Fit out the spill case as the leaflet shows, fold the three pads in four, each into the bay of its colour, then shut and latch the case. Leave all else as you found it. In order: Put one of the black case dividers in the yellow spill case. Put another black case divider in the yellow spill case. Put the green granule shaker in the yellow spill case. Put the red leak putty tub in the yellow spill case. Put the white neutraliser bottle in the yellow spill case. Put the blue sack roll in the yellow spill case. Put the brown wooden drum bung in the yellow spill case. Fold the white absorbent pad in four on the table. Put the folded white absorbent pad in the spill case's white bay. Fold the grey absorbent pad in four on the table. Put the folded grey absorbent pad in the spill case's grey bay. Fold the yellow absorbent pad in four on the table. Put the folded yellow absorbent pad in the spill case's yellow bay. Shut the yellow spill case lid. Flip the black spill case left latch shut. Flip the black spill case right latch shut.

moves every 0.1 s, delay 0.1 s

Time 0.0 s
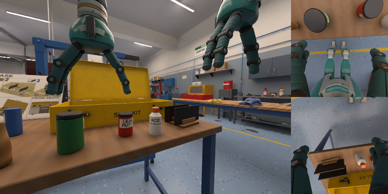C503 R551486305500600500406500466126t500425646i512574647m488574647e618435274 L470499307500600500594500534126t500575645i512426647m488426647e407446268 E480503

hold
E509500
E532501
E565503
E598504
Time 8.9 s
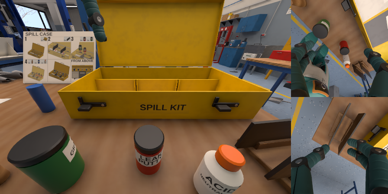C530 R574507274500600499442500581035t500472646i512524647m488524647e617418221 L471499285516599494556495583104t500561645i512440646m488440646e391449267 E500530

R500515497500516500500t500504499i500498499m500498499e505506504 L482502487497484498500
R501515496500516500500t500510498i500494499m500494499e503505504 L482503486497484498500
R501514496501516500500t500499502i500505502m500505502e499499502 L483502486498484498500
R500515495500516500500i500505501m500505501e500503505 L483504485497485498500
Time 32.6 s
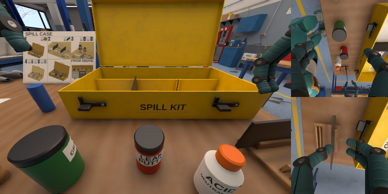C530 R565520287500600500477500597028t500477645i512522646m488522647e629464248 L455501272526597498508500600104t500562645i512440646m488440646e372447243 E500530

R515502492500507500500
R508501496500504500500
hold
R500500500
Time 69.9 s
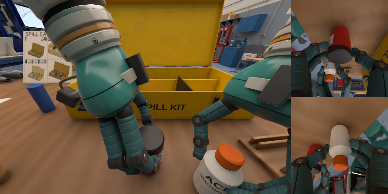C530 R526540267468593482550500413037t500473646i512528646m488526647e616497257 L501538276537593495512500599044t500532645i512471647m488470647e405473279 E500530

Rt500512497i500490498m500491498 Lt500484496i500512497m500513497
Rt500511497
hold
hold
R501488500 L500489501
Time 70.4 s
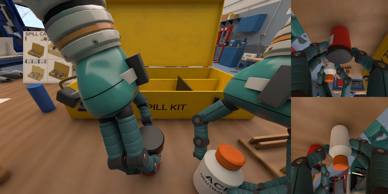C530 R526540267468593482550500413036t500473645i512527646m488526647e616497257 L501538276537593495512500599043t500531645i512471646m488471646e405473279 E500530

R501474500 L501476501
R499462499 L501465501
R497454498t500512497 L501458499
R498450500t500514496i500489497m500490497 L501456499
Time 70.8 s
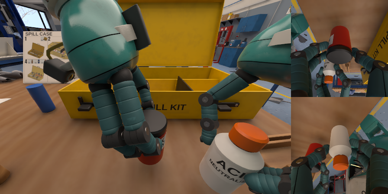C530 R526530266468593482550500413036t500473645i512527647m488526647e616492260 L501529276537593495512500599043t500531645i512471646m488471646e405468279 E500530

R500452503500501500500t500516495i500488497m500488497 L501458500e501472498
R501461510499505500500i500487497 L499462505500498500500
R503473517499510500500 L497467511500495500500
R503485522500514501500 L495479518500490500500
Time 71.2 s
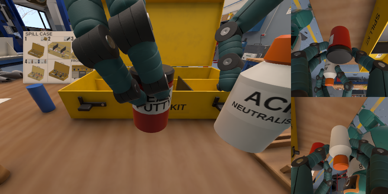C530 R526509268468593483547500412036t500474645i512527647m488526647e614480265 L502511277537593496511500599043t500531645i512471646m488471646e405456278 E500530

R502493524500517500500 L495490525500486500500
R502498526500518500500 L495496529500485500500
R502500527500518500500 L495498531500484500500
R502501525500518500500e502495498 L495499532500484500500
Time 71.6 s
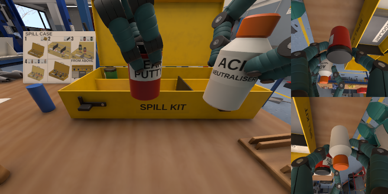C530 R527505280464593492521500402036t500474645i512527647m488526647e615477264 L499505289537593504489500599043t500531645i512471646m488471646e403453276 E500530

R502501525501518500500 L494500532500484500500
R502500526501518500500 L494501531500484500500
R502501526500518500500 L495502531500484500500
R501500526500518500500 L495500532501484500500
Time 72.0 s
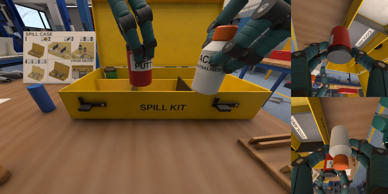C530 R528506292463593502493500400036t500474645i512527647m488526647e615476264 L497505303535593512465501594043t500531645i512471646m488471646e403453276 E500530

R501499525500518500500 L494499532501484500500
R501499525500518500500 L494499532500484500500
R500499526501518500500 L495499531500484500500
R501500526501518500500 L495499531501484500500
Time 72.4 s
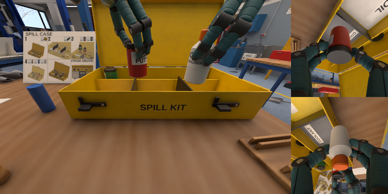C530 R529506304465593512466500406036t500474645i512527647m488526647e613475266 L494505318531593520443501582043t500531645i512471646m488471646e406453278 E500530

R502500526500518500500 L494499531501484500500
R502499525500517500500 L493498530500484500500e510495504
R501498525500517500500 L492498530500485500500
R502498526501518500500 L492498531501485500500
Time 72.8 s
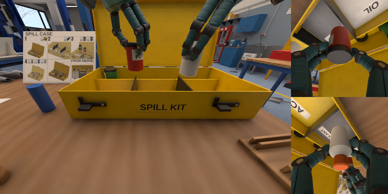C530 R529506316470593521442499419036t500474645i512527647m488526647e610474269 L491505332525593527425501566043t500531645i512471646m488471646e410452280 E500530

R502499526501518500500 L493499531501484500500
R501500526500518500500 L494499532500484500500
R500500527500518500500 L495500533500484500500
R501499526500518500500 L496500532501484501500
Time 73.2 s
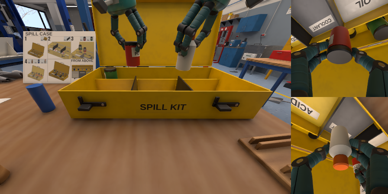C530 R530505328477593528422499438036t500474645i512527647m488526647e605473273 L488504347518593532411501546043t500531645i512471646m488471646e416452282 E500530

R501498526501518500500 L497500530501484501500
R501498525501518500500 L498504528501486500500
R501499524500517500500 L498512524500488500500
R500500523500516500500 L498523518500493500500
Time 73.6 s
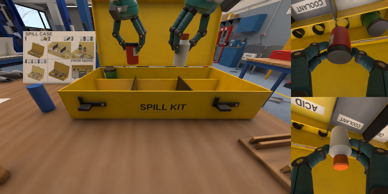C530 R530505338484593533409500458036t500474645i512527647m488526647e598472277 L487505358510593536404500527043t500531645i512471646m488471646e427453285 E500530

R500499522500515500500 L498529513
R501500517501512499500 L499526508
R501499511501508500500 L500518504501500500500
R502499505 L501509501
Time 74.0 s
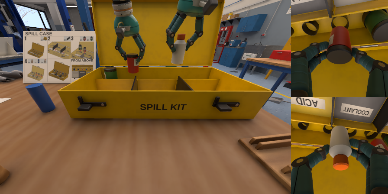C530 R531505348493593536402500481036t500474645i512527647m488526647e591471280 L486517365508593536402500521043t500531645i512471646m488471646e433460286 E500530

R501500501500501500500
R500500500
hold
L499500500
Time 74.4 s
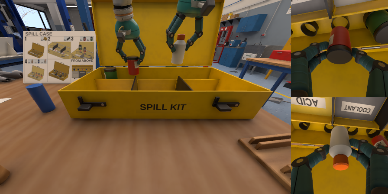C530 R531505349494593536401500483036t500474645i512527647m488526647e590471281 L486519365508593536402500521043t500531645i512471646m488471646e433461287 E500530

L499504499
L499508499
L499513498
L500515497
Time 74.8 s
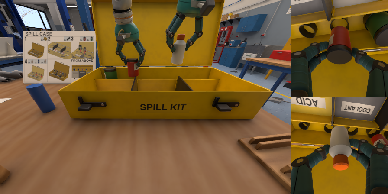C530 R531505349494593536401500483036t500474645i512527647m488526647e590471281 L485522365508593536402500521043t500531645i512471646m488471646e432462287 E500530

L500515497
L500512499
L500509500
L500508500
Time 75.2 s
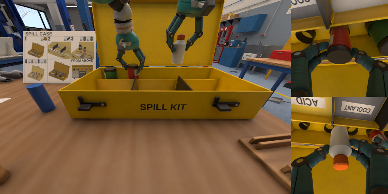C530 R531505349494593536401500483036t500474645i512527647m488526647e590471281 L486528364508593536402500521043t500531645i512471646m488471646e432465287 E500530

L500508500
L500507500
L499505500
L499504500
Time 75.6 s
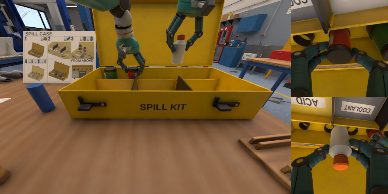C530 R531505349494593536401500483036t500474645i512527647m488526647e590471281 L485531364508593536402500521043t500531645i512471646m488471646e432467287 E500530

hold
L500500500
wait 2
L500501500
L501503500
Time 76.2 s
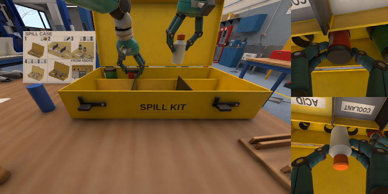C530 R531505349494593536401500483036t500474645i512527647m488526647e590471281 L485533364508593536402500521043t500531645i512471646m488471646e432468287 E500530

L501506499
L500507499
L500506499
L499506499
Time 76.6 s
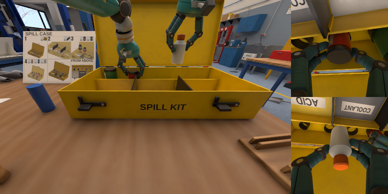C530 R531505349494593536401500483036t500474645i512527647m488526647e590471281 L486535364508593536402500521043t500531645i512471646m488471646e432469287 E500530

L499505499
L500505499
hold
hold
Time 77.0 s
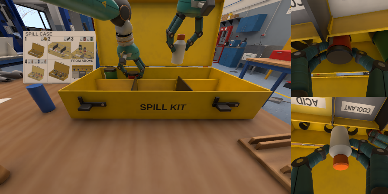C530 R531505349493593536401500483036t500474645i512527647m488526647e590471281 L485537364508593537402500521043t500531645i512471646m488471646e432470287 E500530

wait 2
Lt500488497i500508499m500509498
L500503499t500496499i500503499m500503499
L500502499t500501500i500499500m500499500
L500501499t500502500i500498500m500498500
L499500499t500503500i500497500m500497500
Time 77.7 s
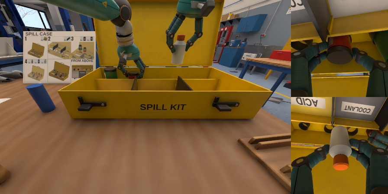C530 R531505349493593536401500483036t500474645i512527647m488526647e590471281 L486537365508593537402500521045t500533645i512471646m488470646e432470287 E500530

Lt500504500i500496500m500496500
Lt500507500i500491500m500490500
Lm500492500
hold
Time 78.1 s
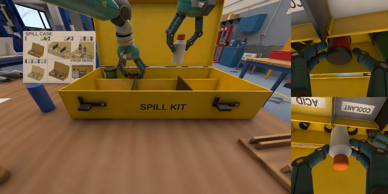C530 R531505349493593536401500483036t500474645i512527647m488526647e590470281 L485537364508593536402500521055t500537645i512466646m488465646e432470287 E500530

hold
R499500502 L500490498
R499500505 L500477497
R498499506 L500464496
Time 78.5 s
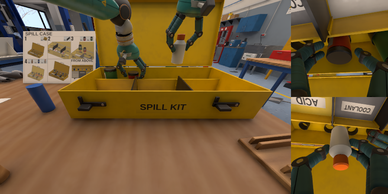C530 R531505350493593536401500483036t500474645i512527647m488526647e590471281 L485535364508593536402500521063t500541645i512461646m488460646e432469287 E500530

R497500507 L498458494
R497500508 L492458491500499500500
R496501508 L484465486500498500500
R496501507 L473480481500497500500
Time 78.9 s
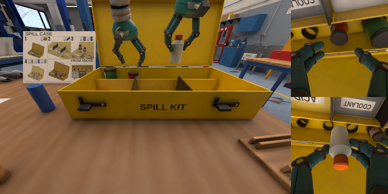C530 R530505353493593536401500483036t500474645i512527647m488526647e587470282 L484518361507593537402500520063t500541645i512461646m488460646e427460286 E500530

R496500507 L465493477500496500500e459488486
R494500507 L463500475500496500500e458490483
R493500506 L463500474501496500500
R489501508 L463501473500496500500
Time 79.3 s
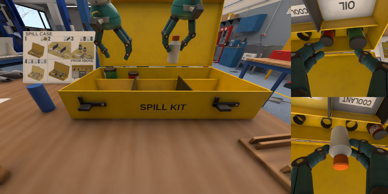C530 R529505356494593536401500483036t500474645i512527647m488526647e583470283 L472512353506592538401500516063t500541645i512461646m488460646e410453280 E500530

R484502510 L462500473500496500500
R482502510 L461499473500496500500
R482501509 L462499472500496500500
R482504508 L463500471500496500500
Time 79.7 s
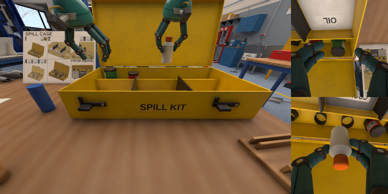C530 R522506360493593536401500483036t500474645i512527647m488526647e575469285 L453512340503592540400499509063t500541645i512461646m488460646e393451269 E500530

R483508507 L463500471500496500500
R487512506 L463501473500496500500
R491514504 L463501474500496500500e475493465
R495517502 L463500474500496500500
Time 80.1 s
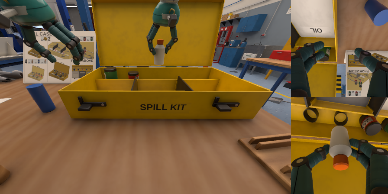C530 R515509363494593536401500483036t500474645i512527647m488526647e567470287 L438512328501591541400500504063t500541645i512461646m488460646e379450255 E500530

R498516501 L464498475501496500500
R499516500 L466499477500497500500
R499514500 L469499480500497500500
R500511500e502503500 L475499484
